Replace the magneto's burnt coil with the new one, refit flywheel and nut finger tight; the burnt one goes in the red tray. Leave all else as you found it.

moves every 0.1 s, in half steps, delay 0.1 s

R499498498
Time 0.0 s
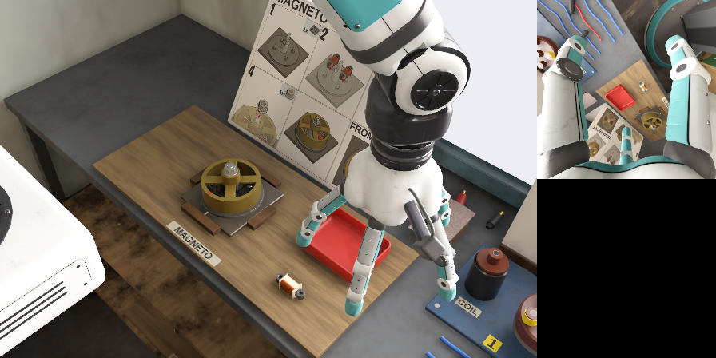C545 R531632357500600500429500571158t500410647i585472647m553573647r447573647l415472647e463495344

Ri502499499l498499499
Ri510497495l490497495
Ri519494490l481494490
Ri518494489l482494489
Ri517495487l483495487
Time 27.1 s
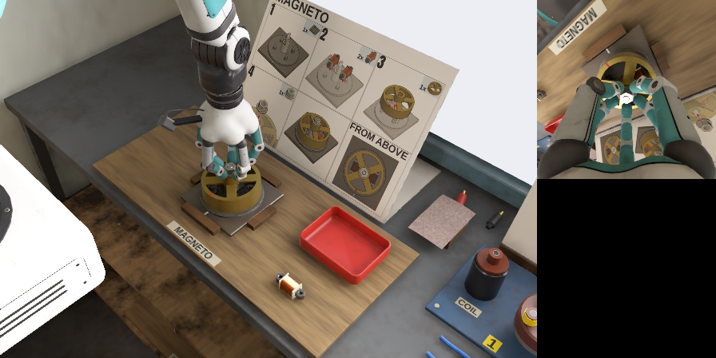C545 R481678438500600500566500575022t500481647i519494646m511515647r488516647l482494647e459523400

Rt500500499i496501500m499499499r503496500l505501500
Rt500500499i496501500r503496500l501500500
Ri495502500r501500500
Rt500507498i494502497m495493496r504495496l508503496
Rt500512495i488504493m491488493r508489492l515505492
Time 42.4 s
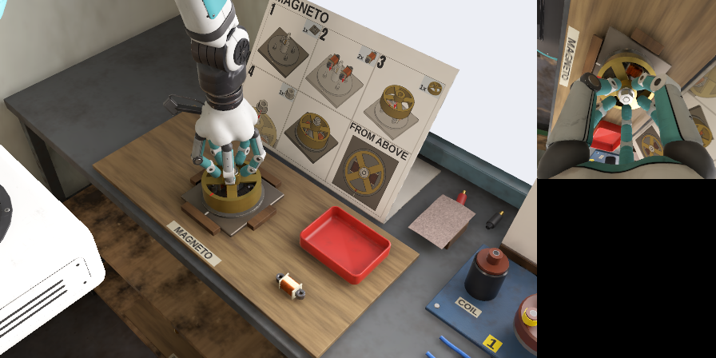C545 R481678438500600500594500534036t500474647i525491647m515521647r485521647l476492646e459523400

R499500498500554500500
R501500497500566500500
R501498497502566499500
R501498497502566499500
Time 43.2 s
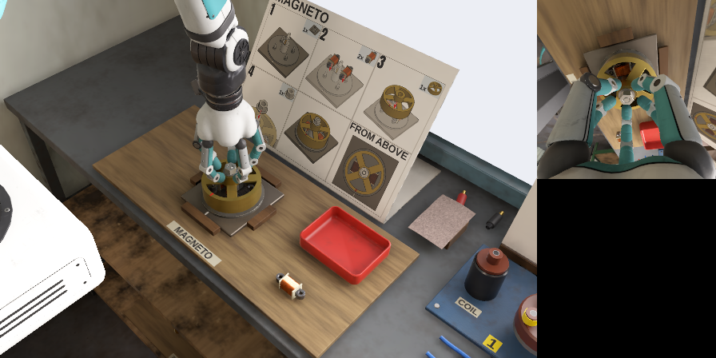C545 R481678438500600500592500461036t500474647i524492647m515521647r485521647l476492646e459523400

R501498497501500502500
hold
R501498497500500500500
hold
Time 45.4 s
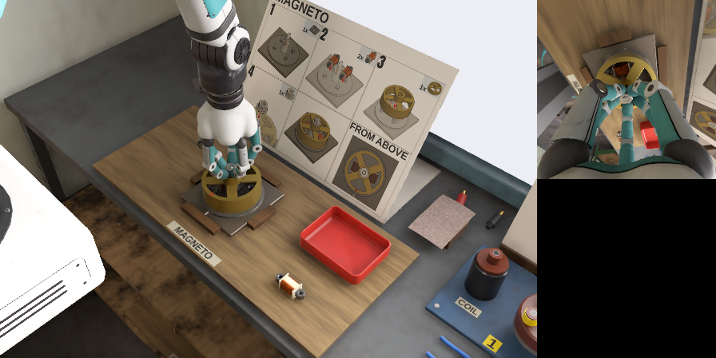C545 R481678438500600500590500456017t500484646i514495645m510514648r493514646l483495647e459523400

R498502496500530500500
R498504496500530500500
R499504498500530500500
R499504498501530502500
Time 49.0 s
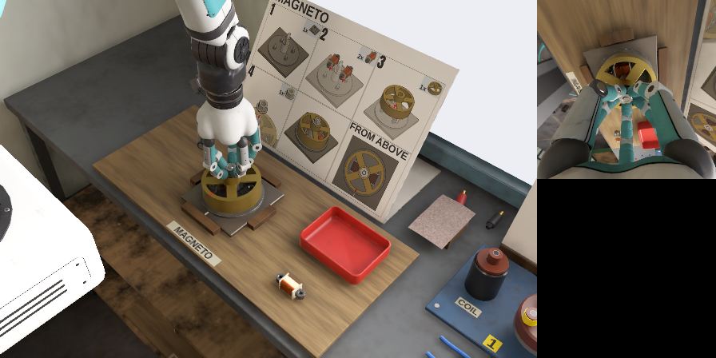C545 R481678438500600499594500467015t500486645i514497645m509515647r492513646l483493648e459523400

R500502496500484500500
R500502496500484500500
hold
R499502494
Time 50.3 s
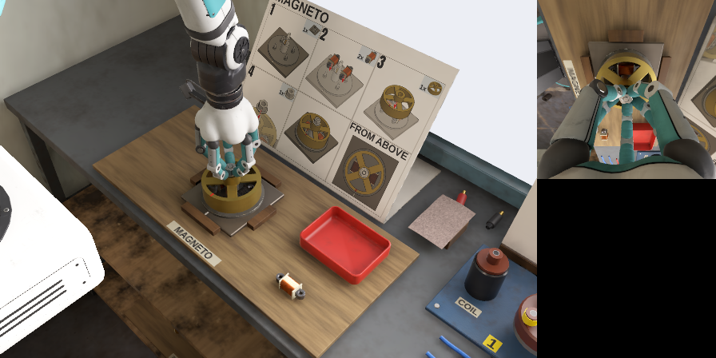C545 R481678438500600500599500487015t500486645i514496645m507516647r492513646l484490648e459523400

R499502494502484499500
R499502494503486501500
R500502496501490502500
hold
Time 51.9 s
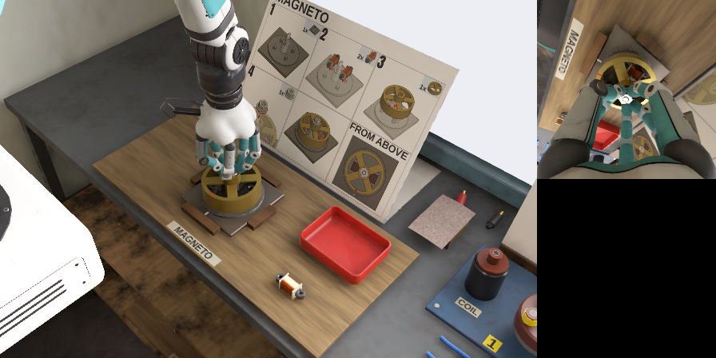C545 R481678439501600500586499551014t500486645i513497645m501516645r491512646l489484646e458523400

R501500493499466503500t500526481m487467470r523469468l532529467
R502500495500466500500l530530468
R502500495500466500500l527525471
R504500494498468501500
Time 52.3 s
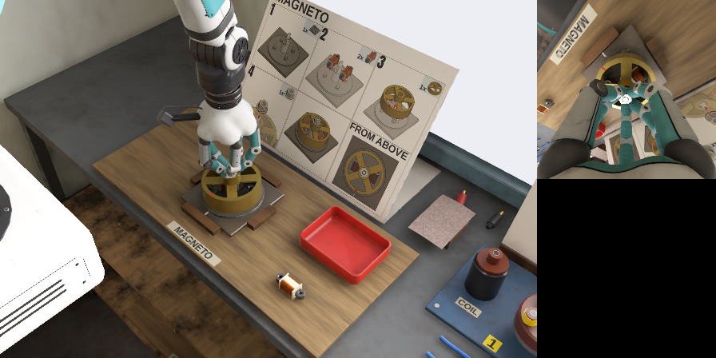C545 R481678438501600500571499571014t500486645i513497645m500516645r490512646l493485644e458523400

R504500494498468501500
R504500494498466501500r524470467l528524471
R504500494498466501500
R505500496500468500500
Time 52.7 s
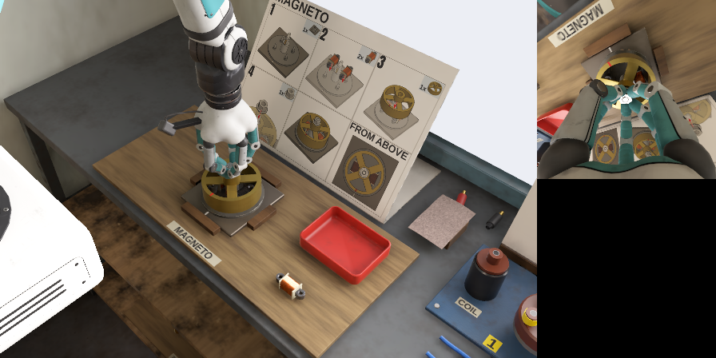C545 R481677438500600500551500586014t500486645i513497645m500516645r491512646l493485644e458523400

R505500496500470500500
R505500496498480501500
hold
Rm486466469r525470467l528523472
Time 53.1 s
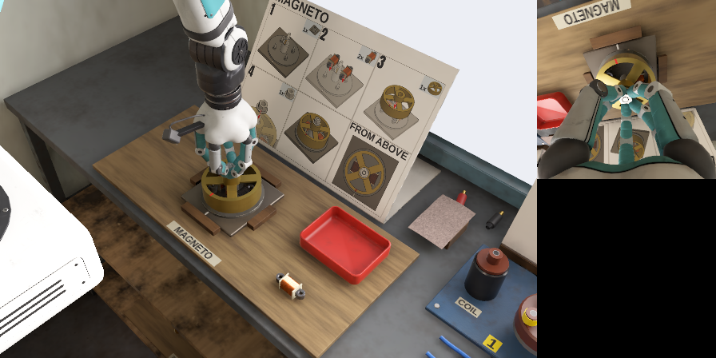C545 R481677438500600500536500593014t500486645i513497645m501516645r491512646l493485644e459523400

hold
R505500496500496500500t500524483i469508473m487468472r524472470l525521475
R505500496500476500500t500520486i473507478m490472478r522476476l521519481
R505500496500456500500t500518489i476506482m492475482r520479480l518517485
R505500496498446501500t500516491i479505485m494476485r519481483l515516488
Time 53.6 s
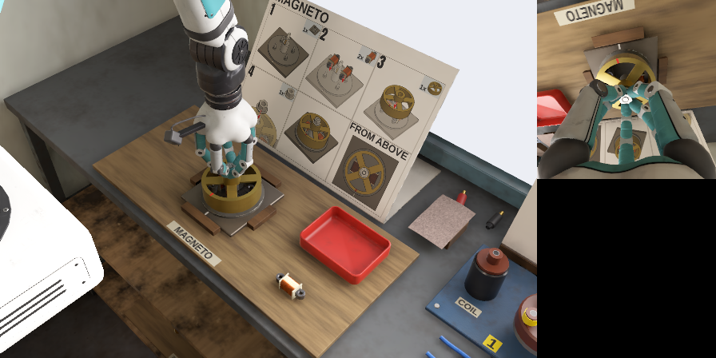C545 R481677438500600500524500597014t500486645i513497645m501516645r491513646l493485644e459523400

R504500498498444501500t500514491i480505486m495478486r517482484l513515489
R504500498500444500500t500513492i482504487m495479487r516483485l512514491
R504500498502444499500i483505488m495480488r516484486l511513491
R504500498500444500500t500512493i483505489m496481489r515485487l510513493
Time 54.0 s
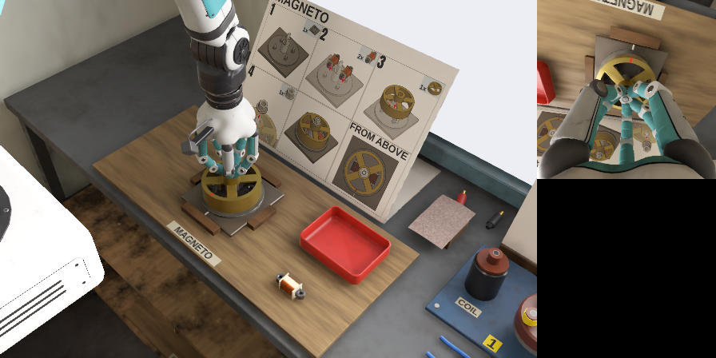C545 R481677438500600500484500599015t500486645i514497645m502516645r492513646l493485644e459523400

R504500498500442500500i484505489l510512493
R504500498500442500500m496482489l509512493
R502500499500444500500t500511494r514485488l509511494
R502500499502444499500i484505490m495482490
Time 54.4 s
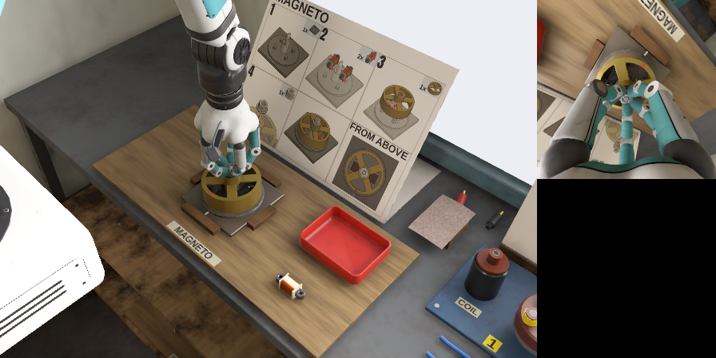C545 R481677438499600500445500583015t500486645i514497645m504516645r492514646l492486644e459523400

R502500499502444499500i485505490
R502500499500444500500m494483490r513485488l508510494
R502500499500442500500
R502500499500442500500m491486491l508509495
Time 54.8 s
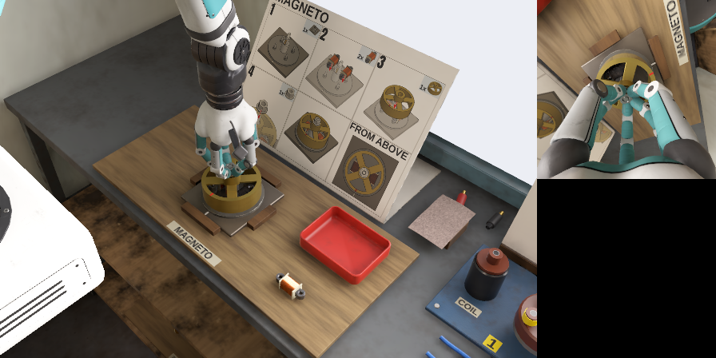C545 R481677438499600500416500554014t500486645i513497645m506514645r492514646l492485644e459523400

R502500499502444499500
R500500500502444499500m490487490
R501500502500444500500
R501500502499444498500
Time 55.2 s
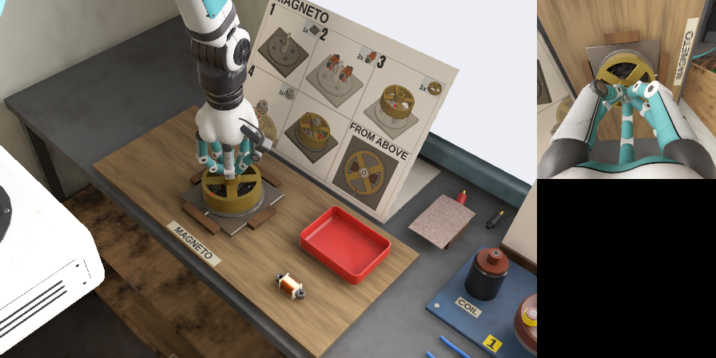C545 R481677438500600500401500515014t500486646i513497645m506514645r492514646l492485644e459523400

R500500500500444500500m489488490r513484487l508508495
R500500500500442500500
R500500500502442499500i487505491
R498500501502444499500
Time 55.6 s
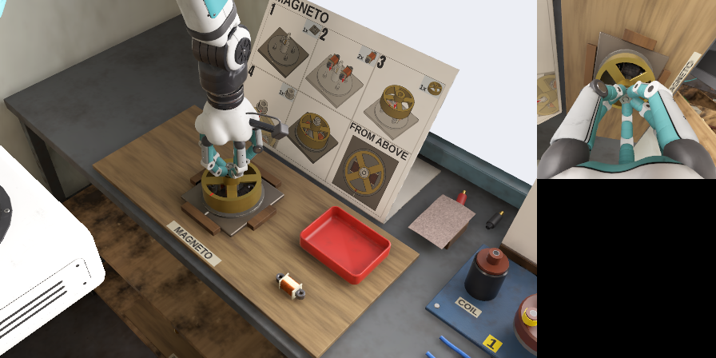C545 R481677438500600500404500473015t500486646i513497645m505514645r491514646l492485644e459523399

R498500501500444500500
R498500501500444500500m489489491r514484487
R498500501500448500500
R498500501500466500500
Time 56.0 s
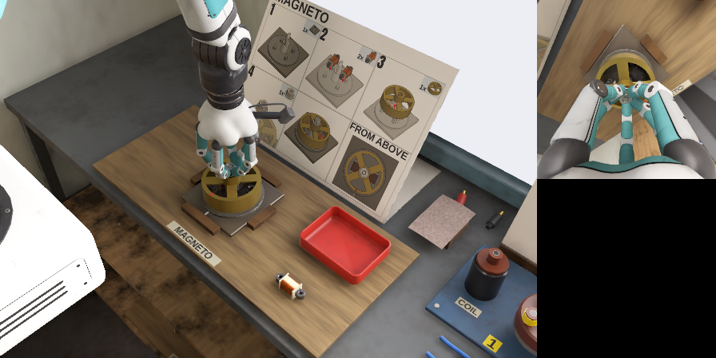C545 R482677438500600500422500437015t500486646i513498644m505514645r491514646l492485644e459523399

hold
Rt500512493i488504492m488489491
hold
Rt500509495i491503494m491492493r511487490l506505497
Rt500503498i497501498m497497498r504496497l502502499
Rt500499500i501500500m501500500r500501500l499500500
hold
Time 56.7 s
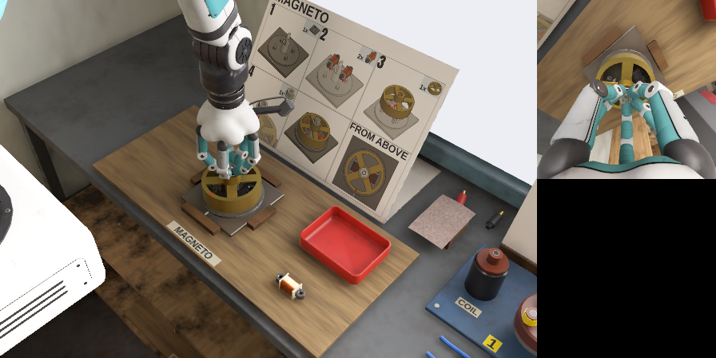C545 R482677438499600500429499429016t500485646i514498645m505515646r491515647l492485644e459523400

Rt500499500m500500499r499500500l499500500
Ri500500499m500501499r499500500l499500500
Rt500497499i502499499m501502499r498502499l496499500
Rt500493500i506497500m504505500r496505500l490501501
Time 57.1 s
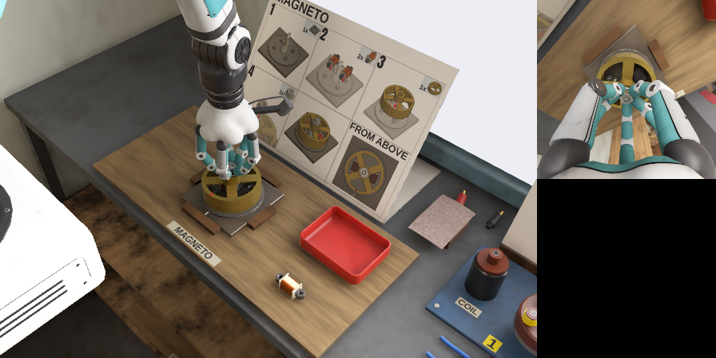C545 R481677438500600500429499429020t500483646i516497645m507517646r490516647l490485645e459523400

Ri508495501m506504500r496504500l490501501
Ri506496502m505502501l491506502
Ri502498501l494507501
Ri500499501m502499501
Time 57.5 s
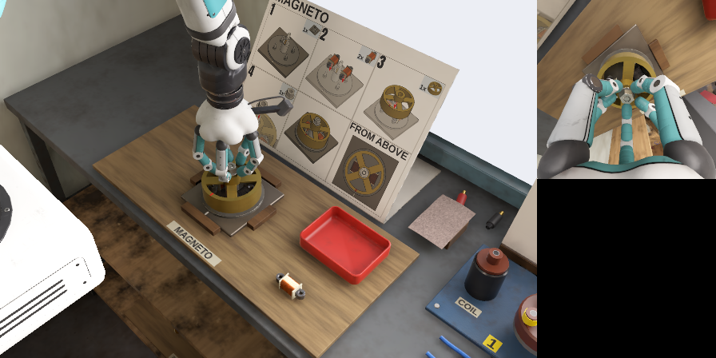C545 R481677438500600500429500429031t500476646i523493646m512520646r486519646l479488646e459523400

hold
hold
R498498496500542500500
R498498496500584500500
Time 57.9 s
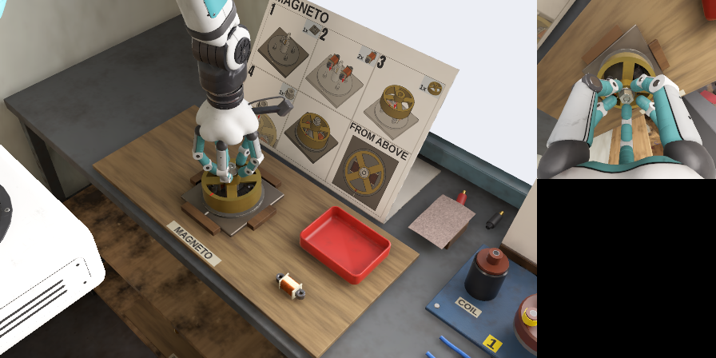C545 R481677438500600500427500432032t500476646i523492646m514519647r486520646l477492646e459523400

R501498497500598500500
R501498497500598500500
R499498498499600498500
R499498498499600498500
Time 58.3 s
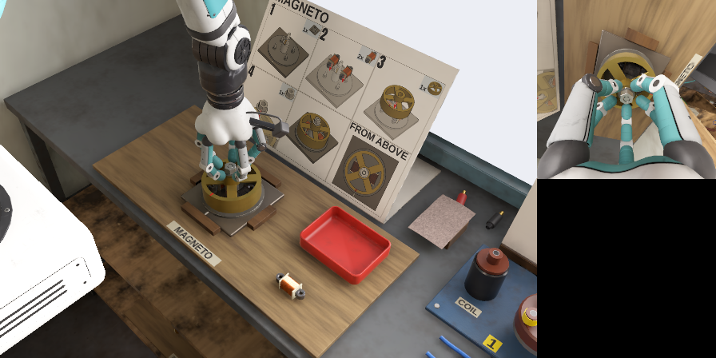C545 R481677438500600500400500499032t500476646i523492646m514519647r486520646l477492646e459523400

R499498498500600500500
R501498497502600499500
R501498497500600500500
R500498496500600500500
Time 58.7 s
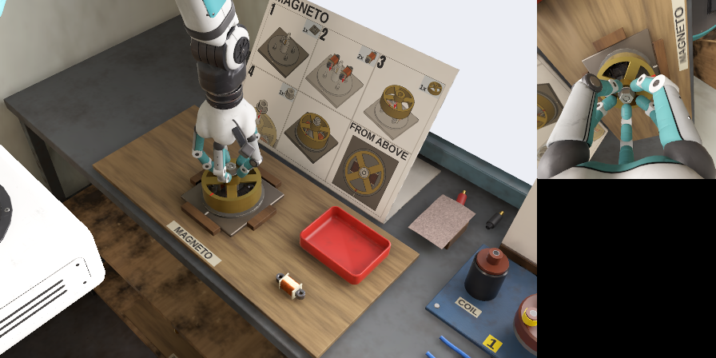C545 R481677438500600500427500568032t500476646i523492646m514519647r486520646l477492646e459523400

R500498496500600500500
R499498498500600500500
R499498498500600500500
R501498497502600499500
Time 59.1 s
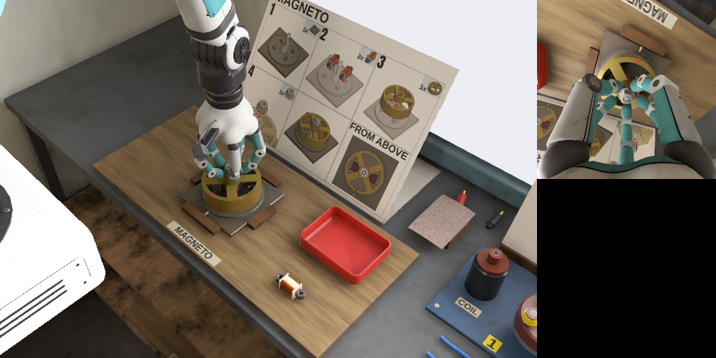C545 R481677438500600499493501600032t500476646i523492646m514519647r486520646l477492646e458523400

R501498497502600499500
R501498497500600500500
R501498497501600502500
R501498497500600500500
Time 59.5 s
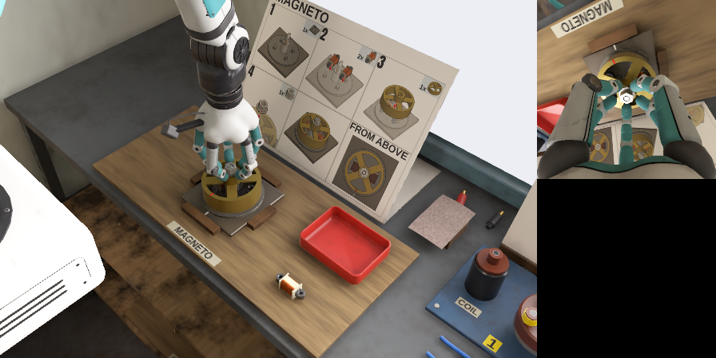C545 R481677438500600500563500577032t500476646i523492646m514519647r486520646l477492646e459523400

R500498496500600500500
R498498496500600500500
R499498498502600499500
R499498498502600499500
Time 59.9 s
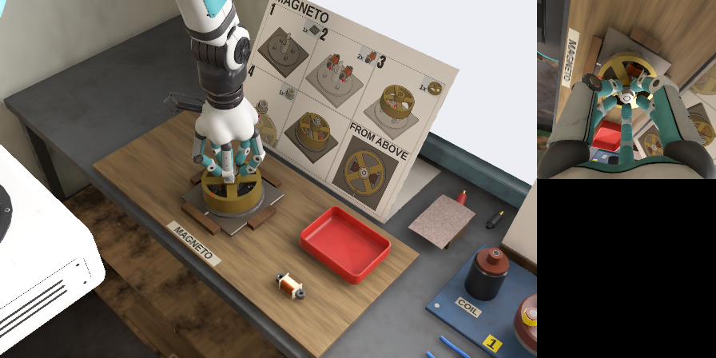C545 R481677438500600500599500513032t500476646i523492646m514519647r486520646l477492646e459523400

R501498497500600500500
R501498497500600500500
R501498497500600500500
R498498496500600500500
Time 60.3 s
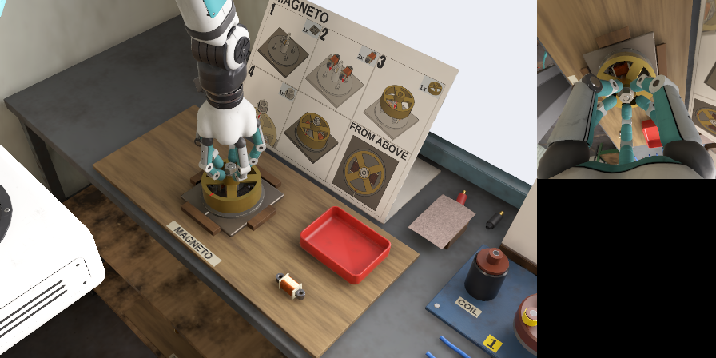C545 R481677438500600500581500441032t500476646i523492646m514519647r486520646l477492646e459523400

R499498498500600500500
R499498498502592499500
R501498497502558499500
hold
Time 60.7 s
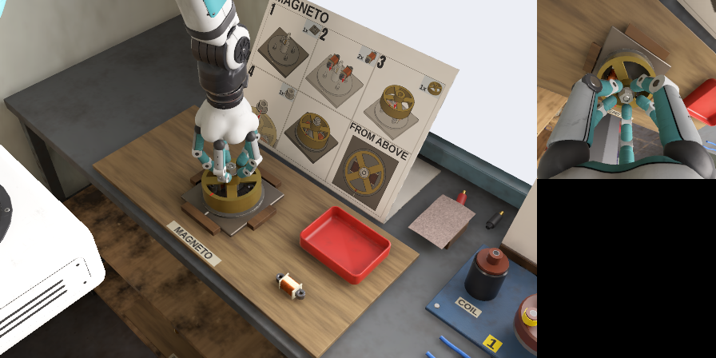C545 R481677438500600500525500403032t500476646i523492646m514519647r486520646l477492646e459523400

hold
R499498498500500500500
hold
hold
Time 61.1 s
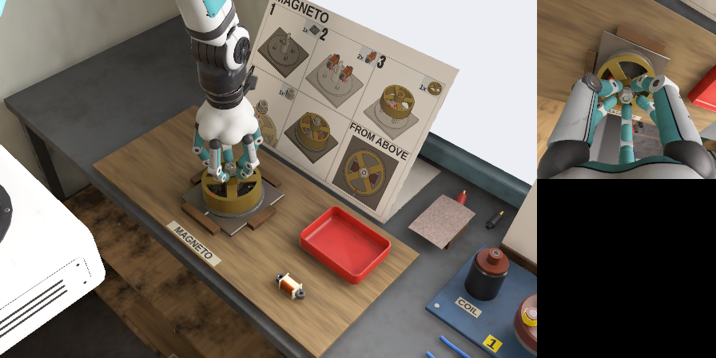C545 R481677438500600500521500402032t500476646i523492646m514519647r486520646l477492646e459523400

Ri499501500m499499500r501499500l501500500
Rt500504500i496502500m497496500r503496500l504501500
Ri496502500
Ri495501500m497496500r503496500l504502500
Rt500504500i495501500m497496500r503496500l504502500
Rt500504501i495501500m497496500r503496500l504502501
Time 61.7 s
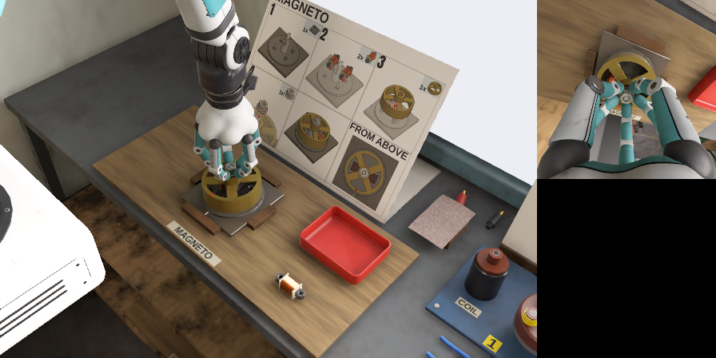C545 R481677438500600500521500402022t500480646i518494647m511515647r489516647l481494646e459523400

Rt500504501i495502500m497496500r503496500l504501501
Rt500505501i497501500m500499500r500500499l501500500
Rt500502498i496502497m497496497r503495497l505502497
Rt500505496i491503494m494492494r506491494l510503494
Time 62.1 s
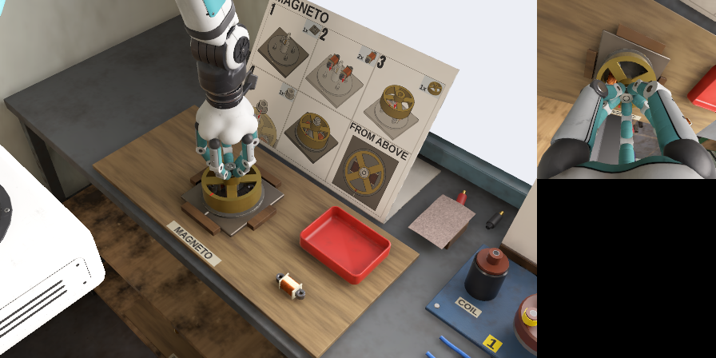C545 R481677438500600500521500402018t500484648i515495648m510513648r490515647l483494648e458523400

Rm494491494l510503494
Rt500505497m494493495
Ri493503496l509504495
hold
Rm495493496
R499498498500498500500
R499498498500486500500
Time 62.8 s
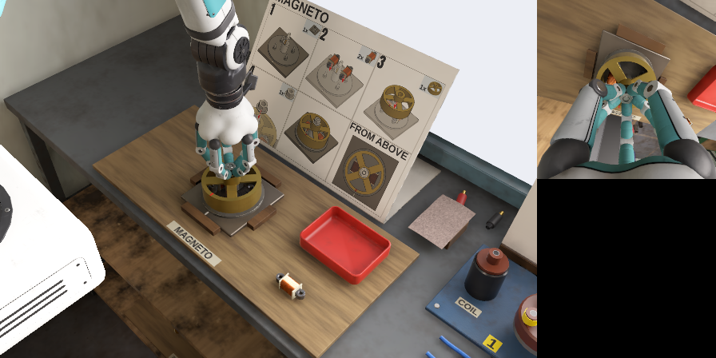C545 R481677438500600500521500402016t500484646i514495646m509512646r491513647l484494647e458523400

R501498497501472502500
R501498497501466502500
R501498497500466500500t500506496i491503495m494492495r506491494l510505494
R499498498500466500500
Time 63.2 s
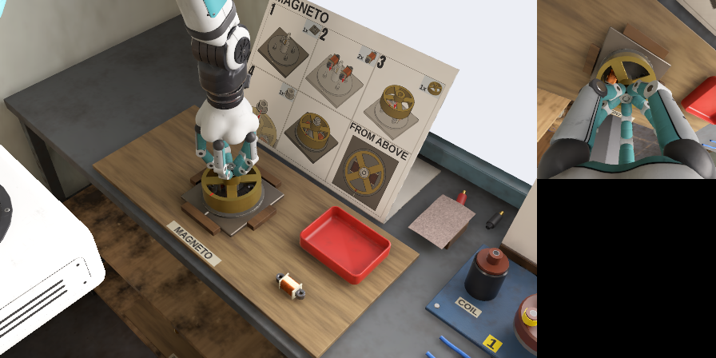C545 R481677438500600500540500408016t500484646i514495646m509512646r490513647l484494647e459523400

R499498498500464500500
R498496496500464500500
R498496496501466502500
R501496497501466502500t500507497i490503495m493491495r507490494l511506494
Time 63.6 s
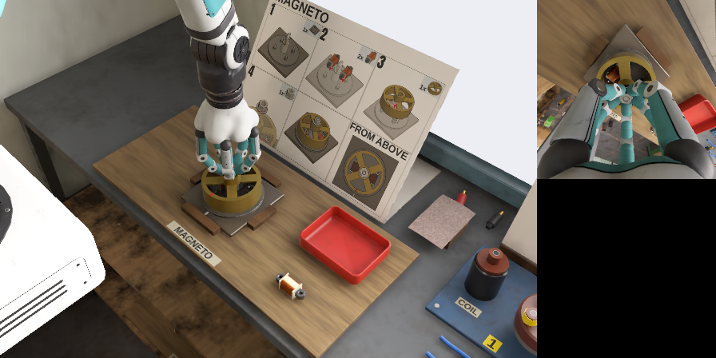C545 R481677438500600500563499422015t500484646i514495646m509512646r491513646l484494646e458523400

R501496497500466500500t500508497i489503494m493490494r507489494l512506493
R498496496500466500500t500508496
R498496496500466500500
R500496496501466502500
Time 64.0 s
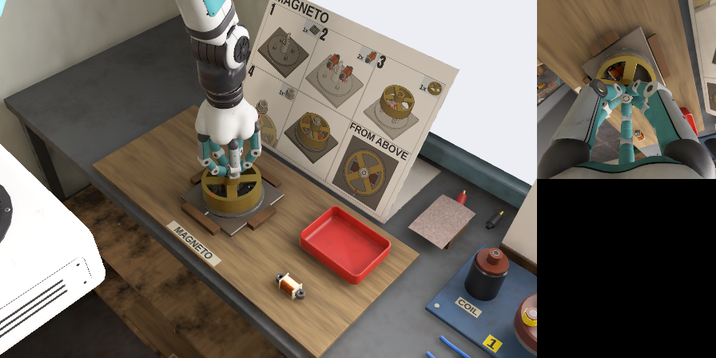C545 R481677438500600500581500441015t500484646i514495646m509512647r491513647l484495647e458523400

R500494496501466502500
R498494496500466500500
R498494496500468500500
R498494496500480500500
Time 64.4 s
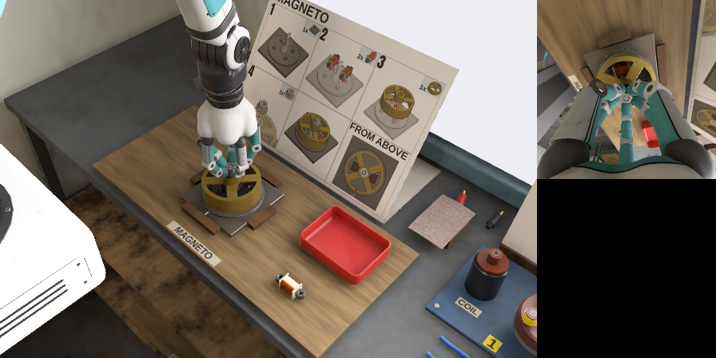C545 R481677438500600500593500464015t500484646i514495646m509512647r491513647l484495647e458522399

hold
hold
R500494496501472502500
R500494496501446502500
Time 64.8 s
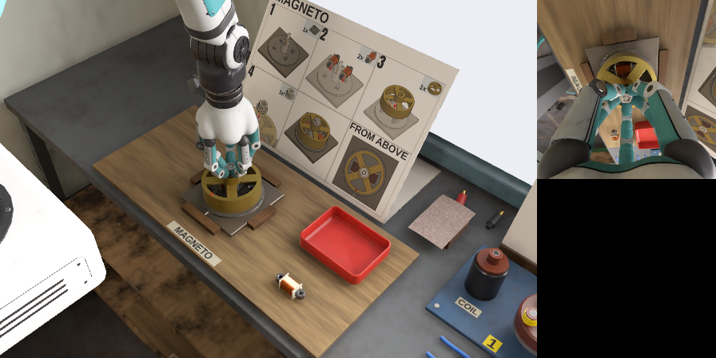C545 R481677438500600500596500472015t500484646i514495646m509512647r491513647l484495647e458522399

R499494498500436500500
R499494498500434500500
R500494496500434500500
R500494496500434500500
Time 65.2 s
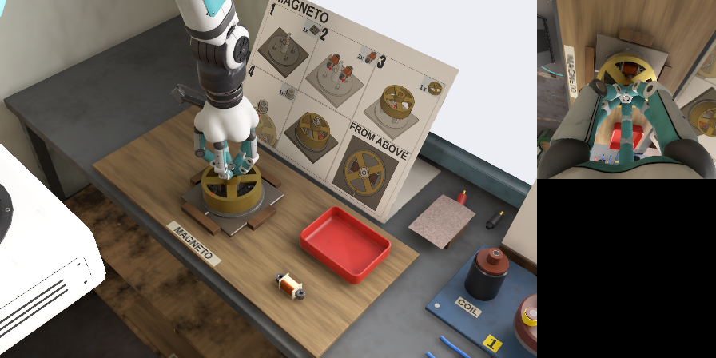C545 R481677438500600500598500520015t500484646i514495646m509512647r491513647l484495647e458522399

R500494496500434500500
R500494496500434500500
R501494497500434500500i489503494m492491494r506488493
R501494497500434500500
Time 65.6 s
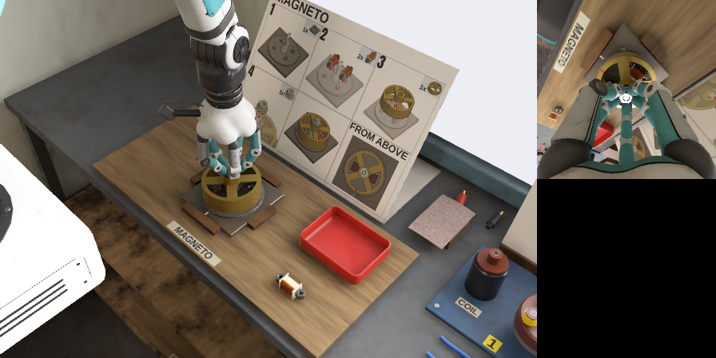C545 R481677438500600500576500565015t500484646i514495646m509512647r491513647l484495647e458522399

R501494497500434500500
R500496496500434500500
R501496497500434500500
R501494497498434501500
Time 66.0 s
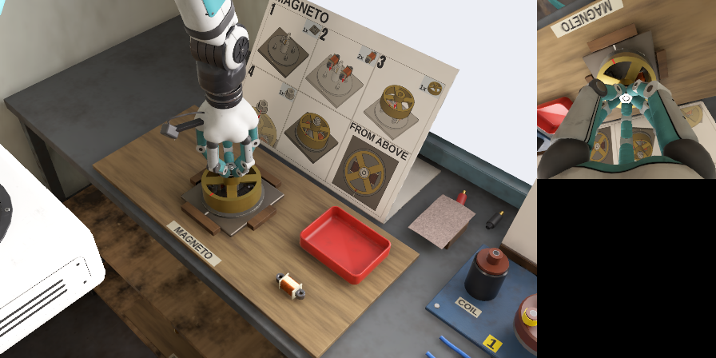C545 R481677438500600500536499593015t500484646i514495646m509512647r491513647l484495647e458522399

R501496497498434501500
R501496497500434500500
R501496497502436499500
R501496497500436500500
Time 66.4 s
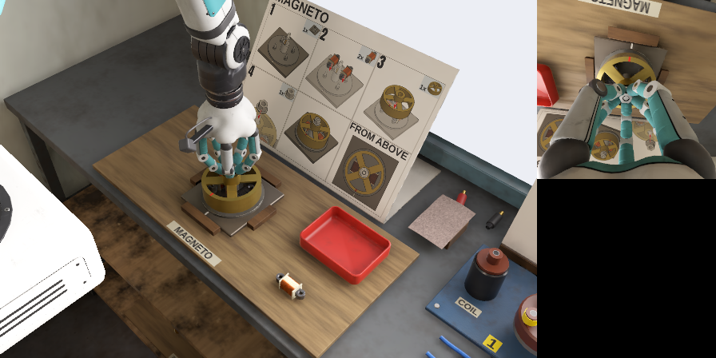C545 R481677438500600500487500599015t500484646i514495646m509512647r491513647l484495647e459522399

R501496497500434500500
R501496497500434500500
R501496497499434498500i489502494l513507492
R501496497499434498500
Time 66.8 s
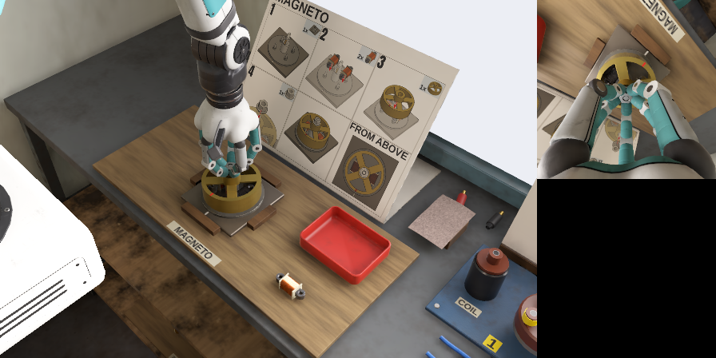C545 R481677438500600500442500581015t500484646i514495646m509512647r491513647l484495647e458522399

R501496497500434500500
R501496497500434500500
R501496497500434500500
R501496497502434499500
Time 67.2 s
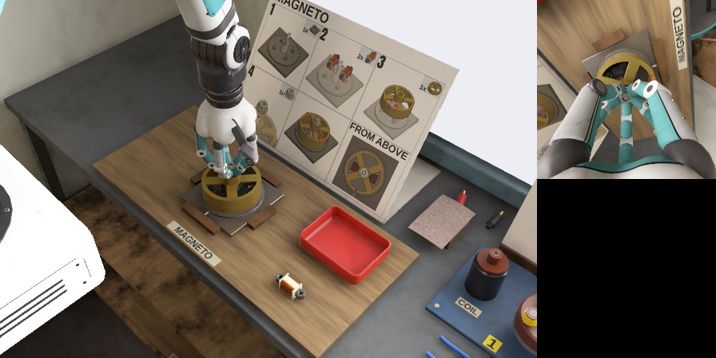C545 R481677438500600500410500543015t500484646i514495646m509512647r491513647l484495647e459522399

R501496497502434499500
R501496497500434500500
R501496497500434500500
R501496497500434500500
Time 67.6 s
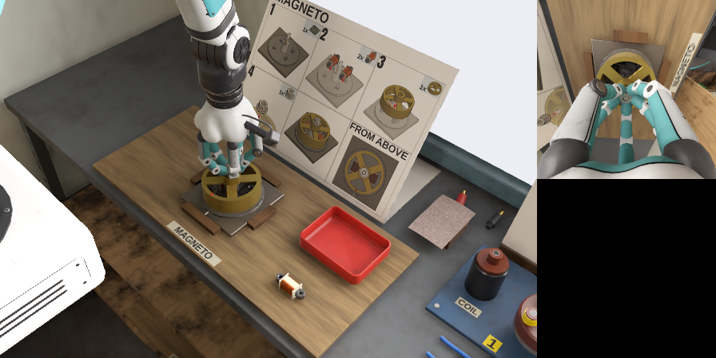C545 R481677438499600500400499495015t500484646i514495646m509512647r491513647l484495647e459522399

R501496497502434499500
R499496498502434499500
R499496498500434500500
R499496498500438500500
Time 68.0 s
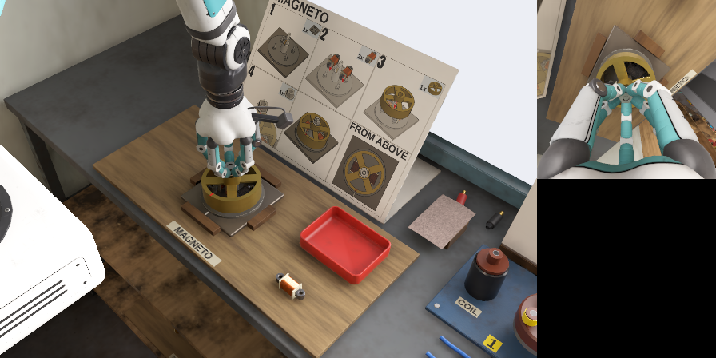C545 R481677438500600500415500447015t500484646i514495646m509512647r491513647l484495647e459522399

R499496498502462499500
hold
hold
R499496498500500500500
